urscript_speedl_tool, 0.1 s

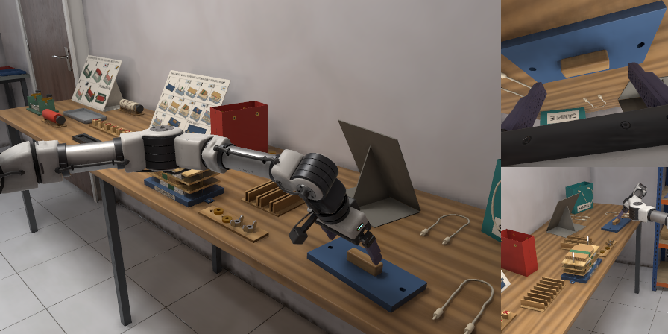R 209 462 730, 45 83 34, -60 0 80, 106. Base. Camera 550, 0 37 93, 100 1 0

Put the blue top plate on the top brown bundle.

speedl(in_tool([-0.002, 0.001, 0.007, 0.00, 0.00, 0.00]), a=5)
rq_move(9)
set_base([0.000, 0.000, 0.00])
